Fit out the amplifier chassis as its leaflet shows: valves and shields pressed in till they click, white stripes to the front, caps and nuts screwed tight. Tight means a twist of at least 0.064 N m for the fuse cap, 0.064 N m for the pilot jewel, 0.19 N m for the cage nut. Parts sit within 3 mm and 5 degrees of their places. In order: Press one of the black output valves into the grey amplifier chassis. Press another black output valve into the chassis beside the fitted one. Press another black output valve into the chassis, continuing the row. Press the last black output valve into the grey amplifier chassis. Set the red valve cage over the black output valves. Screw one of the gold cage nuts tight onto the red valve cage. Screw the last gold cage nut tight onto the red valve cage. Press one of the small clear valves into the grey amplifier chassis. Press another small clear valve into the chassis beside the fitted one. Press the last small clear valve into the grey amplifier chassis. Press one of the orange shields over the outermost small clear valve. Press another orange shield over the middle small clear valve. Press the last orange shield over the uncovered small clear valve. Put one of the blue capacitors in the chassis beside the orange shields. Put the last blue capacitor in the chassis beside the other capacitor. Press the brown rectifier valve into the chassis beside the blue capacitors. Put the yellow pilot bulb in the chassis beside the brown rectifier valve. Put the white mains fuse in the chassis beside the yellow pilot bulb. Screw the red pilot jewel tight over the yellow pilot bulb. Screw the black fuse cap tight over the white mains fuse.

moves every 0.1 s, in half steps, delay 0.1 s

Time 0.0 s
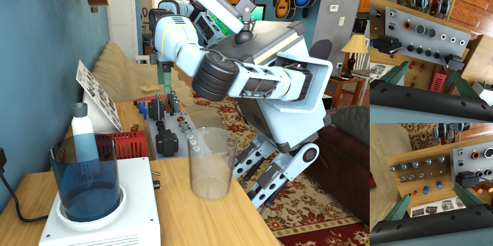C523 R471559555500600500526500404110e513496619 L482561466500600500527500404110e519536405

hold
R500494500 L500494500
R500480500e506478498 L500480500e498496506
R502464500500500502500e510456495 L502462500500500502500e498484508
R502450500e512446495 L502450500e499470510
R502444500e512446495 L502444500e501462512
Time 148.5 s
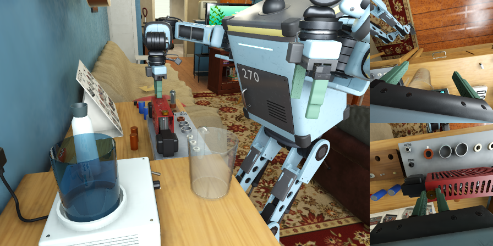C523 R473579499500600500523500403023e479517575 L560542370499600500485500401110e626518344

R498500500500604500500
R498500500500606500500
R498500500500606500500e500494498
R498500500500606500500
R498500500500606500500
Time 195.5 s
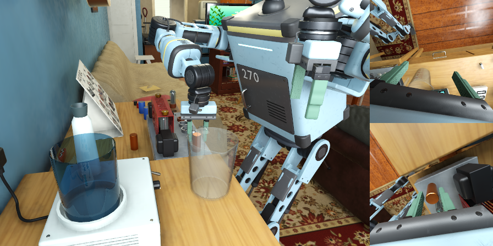C523 R511596438500600500400500498038e478516503 L560542370499600500485500401110e626517344

R494400502
R465398516500496500500e496442544
R434412535502492498500
R405446547502488498500
R389480552500486500500
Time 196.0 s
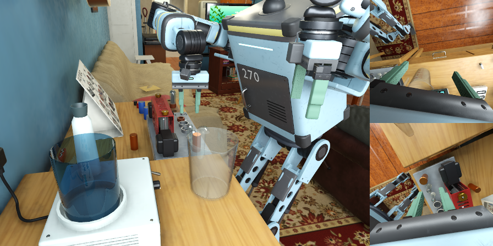C523 R501572443500600500400500494038e477503512 L560542370499600500485500401110e626517344

R385494554500486500500
R385496556500486500500
R383500558500486500500
R385506558502486502500e493514554
R395520551502486502500e496514540
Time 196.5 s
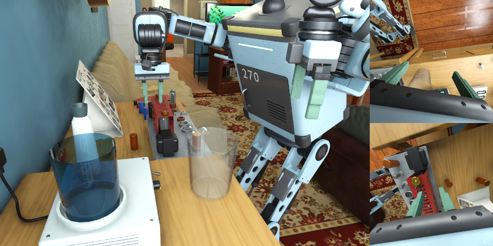C523 R470571458501600500402501480038e472507533 L560542370499600500485500401110e626517344

R410538541500488500500
R434558529500492500500
R461572518500494502500
R486576507
R498574502
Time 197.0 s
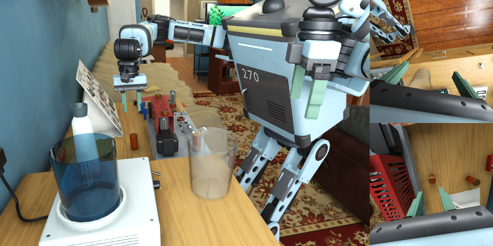C523 R452585466500600500404500472038e471515540 L560542370499600500485500401110e626517344

R500574500
R500570498
R500558498
R500538498
R500520500
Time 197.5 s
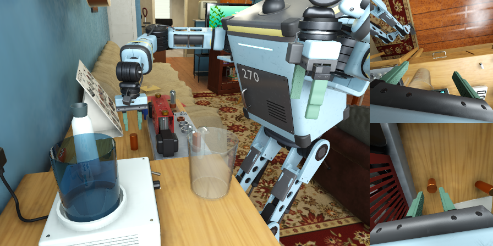C523 R452602466500600500404500472038e470524538 L560542370499600500485500401110e626517344

hold
hold
hold
R500522500500500500506e500504494
R500542502
R500548500
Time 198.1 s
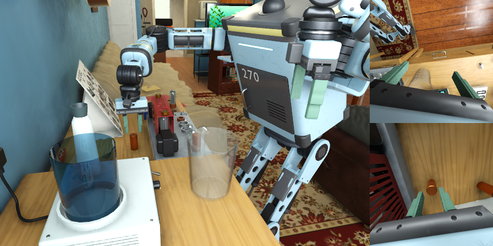C523 R452605466500600500404500472038e470526537 L560542370499600500485500401110e626517344

R498536500
R500520500
R500506500
hold
hold
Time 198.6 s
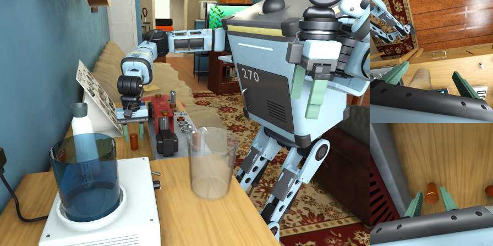C523 R452613466500600500404500472044e470530536 L560542370499600500485500401110e626517344

R500500500500500500479
hold
hold
hold
hold
R500500500500500500493
R500500500500500500504
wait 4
R500482502
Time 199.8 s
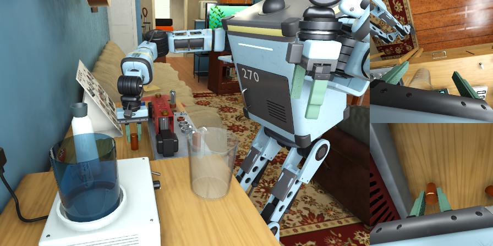C523 R452613466500600500404500472028e470530536 L560542370499600500485500401110e627517344

R502460498
R507438478500498500500
R518430457500494498500
R530426431500490498500
R539430416500486500500
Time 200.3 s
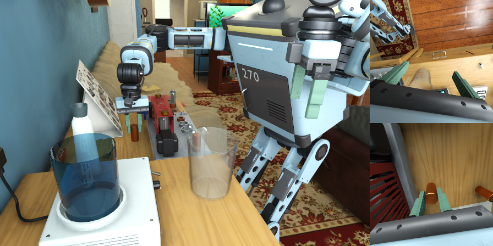C523 R454600460500600500405500469028e470525534 L560542370499600500485500401110e627517344

R543432408500486500500e512464421
R547436412500486500500
R558436423500484500500
R573436438500482500500
R592444469500480500500
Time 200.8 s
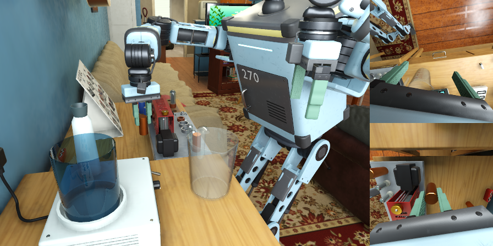C523 R468582438500600500410500456028e474516515 L560542370499600500485500401110e626518344

R604454498500478500500
R605468526500478500500
R602484547500480498500
R595496559500484498500e496480530
R587506559500486498500e497484528
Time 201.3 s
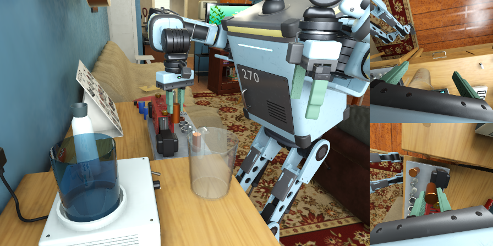C523 R495573442500600500420500440028e475508515 L560542370499600500485500401110e626518344

R564530543500490498500
R539550526500494498500
R515548513
R504536504
R500518502500500500500
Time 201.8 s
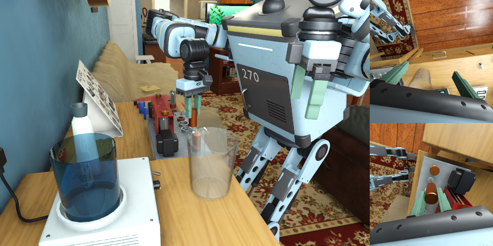C523 R507581450500600500425500434028e474510518 L560542370499600500485500401110e626517344

hold
hold
hold
R502504500
R504510500
R506522500
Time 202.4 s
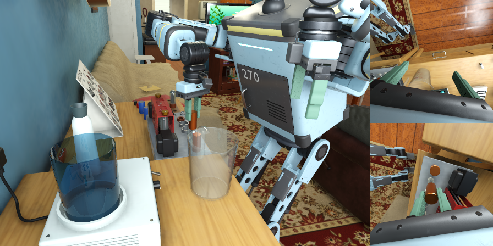C523 R508583450500600500425500434028e474511518 L560542370499600500485500401110e626517344

R504532500
R504538500
R502538498
R502538498
R500536500
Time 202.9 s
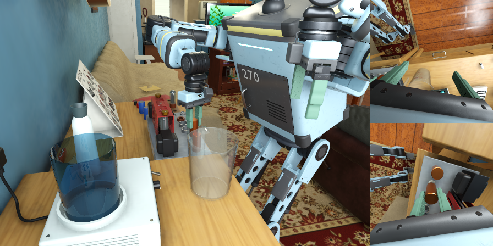C523 R509592450500600500425500434028e473516516 L560542370499600500485500401110e626517344

R500528502e500508496
R500518502500504500500
R500512500500528500500
R500514502500556500500
R500514502500568500500
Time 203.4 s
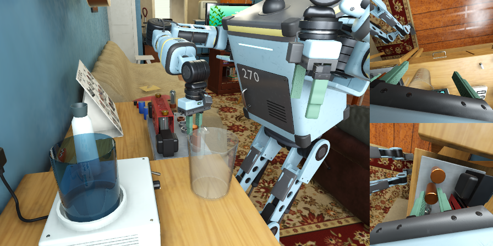C523 R509597450500600500419500441028e474518515 L560542370499600500485500401110e626517344

R500514504502570498500
R500512504502572498500
R500500502500566500500e500498500
R502500502500544500500
hold
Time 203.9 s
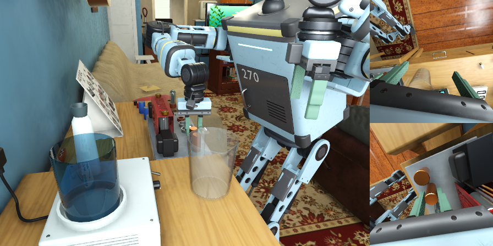C523 R508599450500600500400500499029e473520515 L560542370499600500485500401110e626517344

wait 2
R502502500
R502506500
R504508502
R504510502
hold
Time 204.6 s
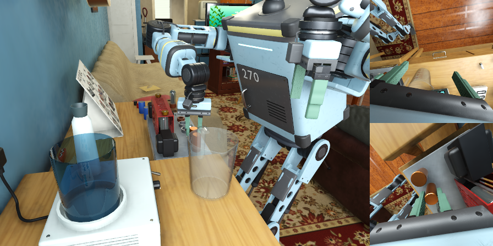C523 R508599450499600500400499507028e473520515 L560542370499600500485500401110e626517344

hold
R504506500
R502504500
R502502500
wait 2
R504502500500500500515
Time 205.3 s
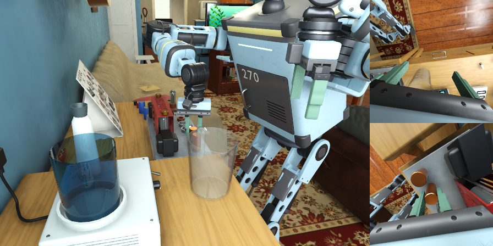C523 R508599450500600500400500507028e473520515 L560542370499600500485500401110e626517344

R504502500500500500510
hold
R500500500
hold
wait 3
R500480500
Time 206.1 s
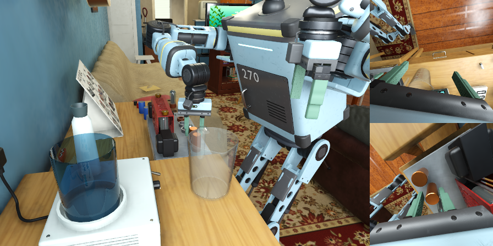C523 R509599450500600500400500507038e473520515 L560542370499600500485500401110e626517344

R500458504500496498500
R495434516500484498500
R488420533500468500500
R477426561500444500500
R467440584502422500500e493464600
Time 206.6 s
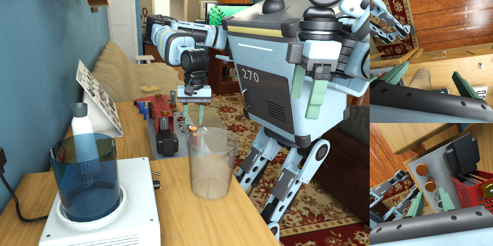C523 R508586454500600500400500495038e473513521 L560542370499600500485500401110e626517344

R465448594502412500500
R467450592500408500500
R467452592500408500500
R465450592502408500500
R467448592502410500500e528494610
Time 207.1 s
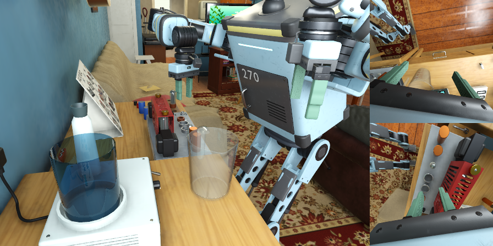C523 R499571478500600499434499425038e473508550 L560542370499600500485500401110e626517344

R469448590502412500500
R469450590502414500500
R467454590502416500500
R465454588502416498500
R465450586502416500500
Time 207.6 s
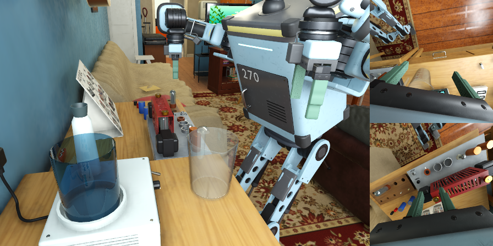C523 R490558502500600499509500400038e482510579 L560542370499600500485500401110e626517344

R468450582502418500500
R470454579502424500500
R472460571502432500500
R477468559502442500500
R482478543502458500500
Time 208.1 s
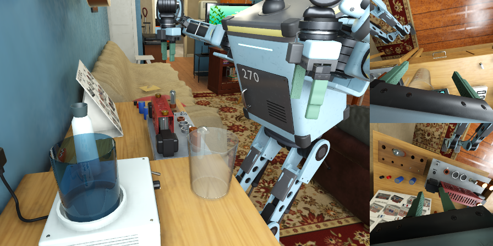C523 R482545524500600500573500432038e494515596 L560542370499600500485500401110e626517344

R486488529500472500500
R491496516500484500500
hold
R498500502
R500500500
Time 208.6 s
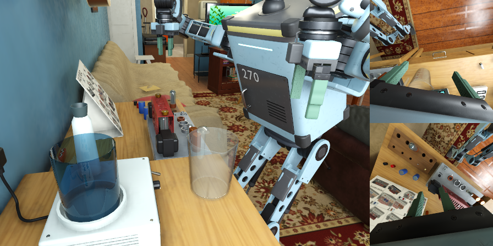C523 R479542531500600500588500452038e498516600 L560542370499600500485500401110e626517344

hold
B500499499
B502495497
B504489493
B505484489
B506479486
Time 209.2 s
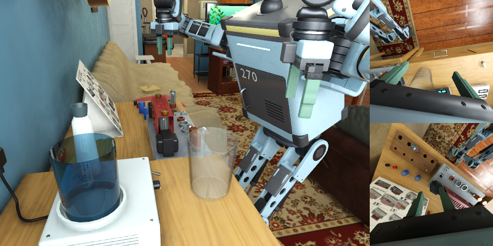C523 R478542534500600500587500450038e497516602 L556542372499600500484500401110e623517345

B508475484
B509471481
B510468478
B511465477
B512464477
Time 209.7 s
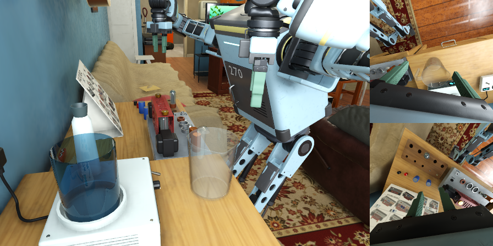C523 R470542554500600500583500444038e495516619 L537542387499600500477500403110e604517354

B512463476
B511464475
B511464476
B510466477
B510469479
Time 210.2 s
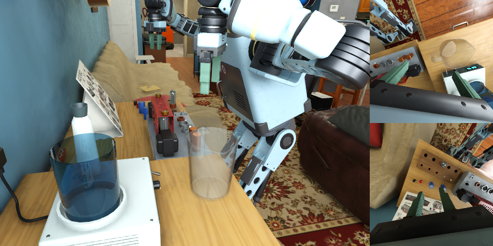C523 R463542580500600500578500437038e494516643 L514542407499600500468500405110e578517369

B509472481
B508476484
B506480487
B505485490
B503491494
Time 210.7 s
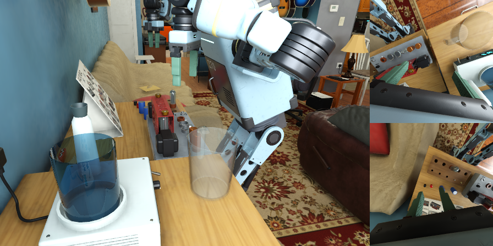C523 R459542599500600500574500432038e494516660 L500542423500600500462500407110e560517381

hold
hold
hold
hold
hold
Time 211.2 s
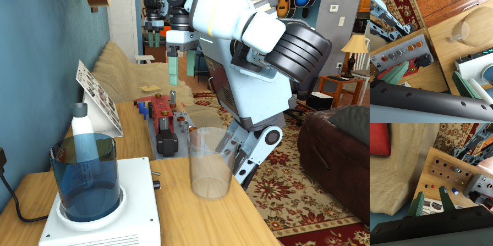C523 R459542600500600500573500432038e494516663 L499542424499600500462500408110e557517383

hold
hold
hold
L488500507500488500460
L469502514500472500460
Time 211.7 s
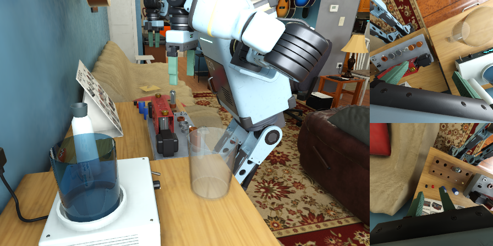C523 R459542600500600500573500432038e494516663 L498542424499600500463500407109e557517383

L449514523500454500460
L432528530500438500460
L416540538500422500471
L403546545500408500500e409490523
L399548549500404500500e406488531
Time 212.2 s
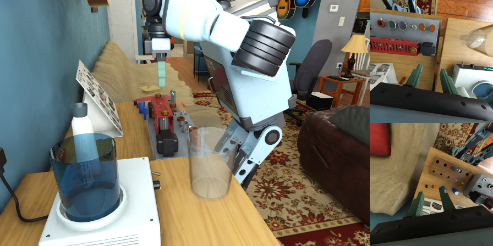C523 R459542600500600500573500432038e494516663 L481549432500600500518500402044e541516386

L397548549500404502500
L395546549500404502500
L393546548500402502500
L393546544500402502500
L396548543500404502500e419504562
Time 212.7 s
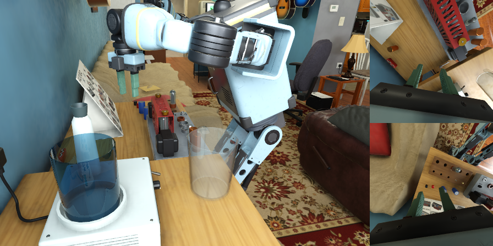C523 R459542600500600500573500432038e494516663 L453562445501600499588499453044e515515397

L395548545500402502500
L395548549500402502500
L393548548500402502500
L391546544500404502500
L402552541500412502500
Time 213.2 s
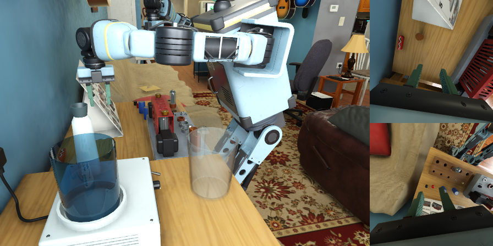C523 R459542600500600500573500432038e494516663 L424575458501600500591499541044e493519417

L416564538500422502500
L440572527498440502500
L463578518498460502500
L482576507500480504500
L492572502
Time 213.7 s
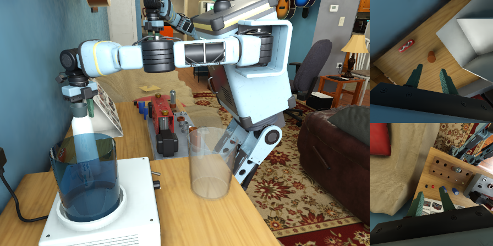C523 R459542601500600500573500432038e494516663 L408593466501600500555499583044e481529441

L498556498500498502500
L500536502
L500518502
L500506500
hold
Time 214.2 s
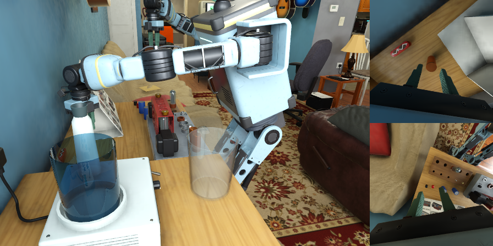C523 R459542601500600500573500432038e494516663 L407604466500600500554500584044e480536444

hold
L498522500
L498542500
L500548500
L500534500
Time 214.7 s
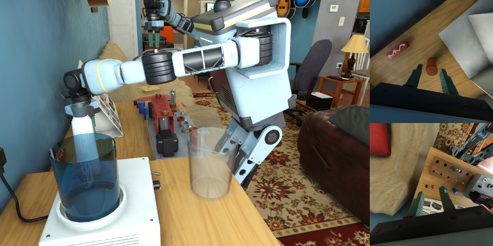C523 R459542600500600500573500432038e494516663 L407610466500600500554500584044e480538446

L500520500
hold
hold
hold
L500500500500500500480
hold
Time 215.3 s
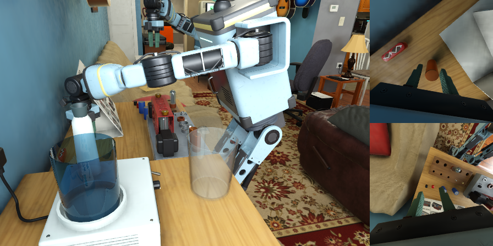C523 R459542600500600500573500432038e494516663 L407613466500600500554500584044e480541447

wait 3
L500500500500500500494
hold
hold
L500480502
L500458502
L500430500
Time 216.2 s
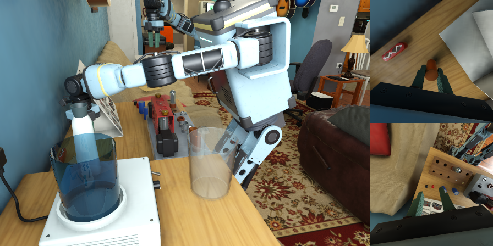C523 R459542600500600500573500432038e494516663 L407612466500600500554500584028e480540447

L504410500
L506390504500504500500
L513386511500510498500
L531390524500522498500
L550404537500534500500
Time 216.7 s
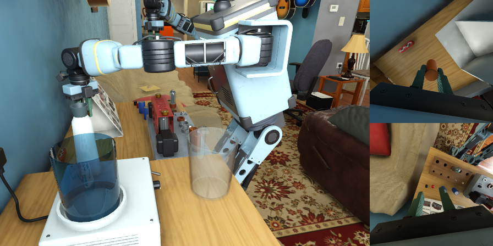C523 R459542600500600500573500432038e494516663 L409587467500600500557500582028e481527440

L570418546500544500500e520448455
L583430550500552498500e522454459
L591438551500556496500e522464465
L591438553502556498500e519466473
L585442551500552498500e515468485
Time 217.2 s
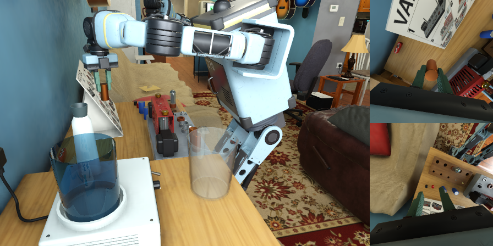C523 R459542600500600500573500432038e494517663 L427565479499600499585501552028e486514429

L578452548500550498500e510474493
L562484537500540498500
L543518526500528498500
L519534513502514498500
L506532504
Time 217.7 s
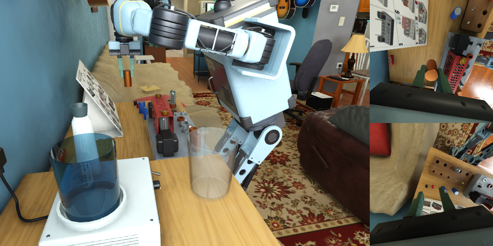C523 R459542601500600500573500432038e494516663 L446557490500600499599500515028e489509426

L500520500
hold
hold
hold
B497501503
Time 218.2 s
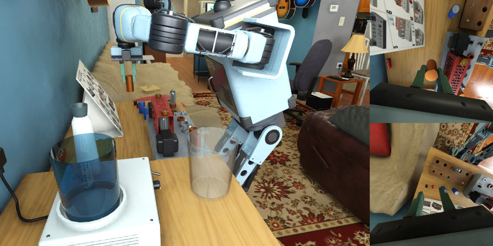C523 R459542600500600500573500432038e494516663 L446562490500600500599500513028e489512426

B487505510
B474511521
L510496499 B461516531
B451519538
B446521542
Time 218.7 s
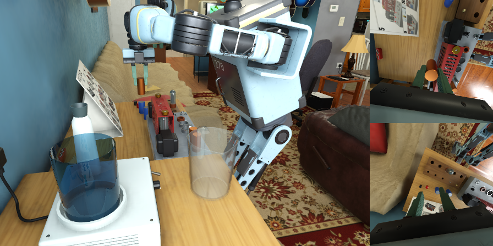C523 R467542591500600500578500437038e497516657 L463562480500600500598500520028e505512420

B445521543
B448519541
B455517535
B466513527
B479508517
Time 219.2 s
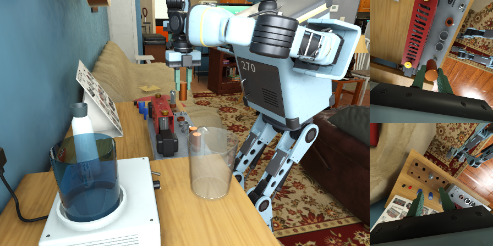C523 R490542574500600500586500449038e509516643 L502561464500600500594500534028e553512410

hold
hold
hold
hold
hold
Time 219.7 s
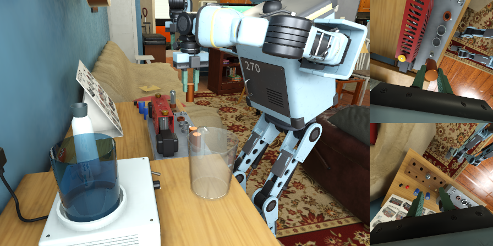C523 R491542572500600500587500451038e511516641 L505562462500600500593500536028e562512409

hold
hold
hold
hold
hold
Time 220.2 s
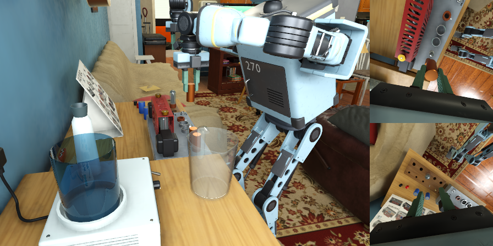C523 R492542572500600500587500451038e511516641 L505562462500600500593500536028e562512409

L500516500
L500534500
L500556498
L502568498
L504568500
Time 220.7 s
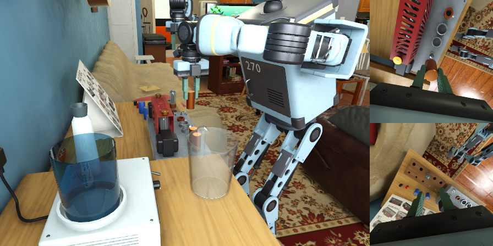C523 R492542572500600500587500451038e511516641 L506571462500600500593500536028e562515409

L502558500
L500542500
L500528500
L498514500
hold
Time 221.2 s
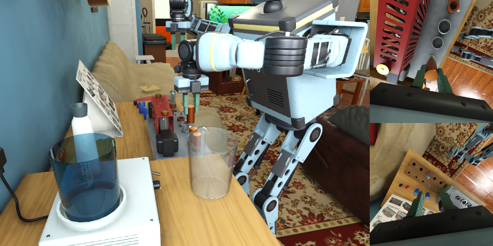C523 R492542572500600500587500451038e511516641 L506583462500600500593500536028e561523408

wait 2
L500502502
L500508502
L502520502
L500532502
L500538500
